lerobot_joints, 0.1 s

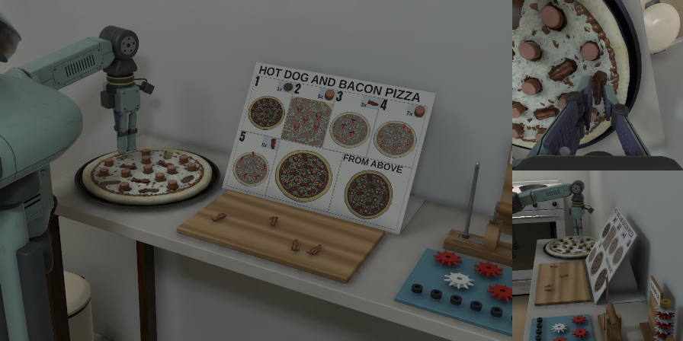R joints -55 107 84 69 76 101 7, 800 197 60, 0 0 -100, 40 92 0, 13. Torso joints 563. Camera -501 -775 711, 82 39 -41, 44 -90 3
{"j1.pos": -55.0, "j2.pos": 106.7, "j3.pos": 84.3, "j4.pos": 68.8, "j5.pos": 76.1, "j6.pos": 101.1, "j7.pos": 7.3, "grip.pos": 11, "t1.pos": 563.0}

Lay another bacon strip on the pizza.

{"j1.pos": -55.0, "j2.pos": 106.6, "j3.pos": 84.5, "j4.pos": 68.2, "j5.pos": 76.5, "j6.pos": 100.9, "j7.pos": 8.0, "grip.pos": 8, "t1.pos": 563.0}
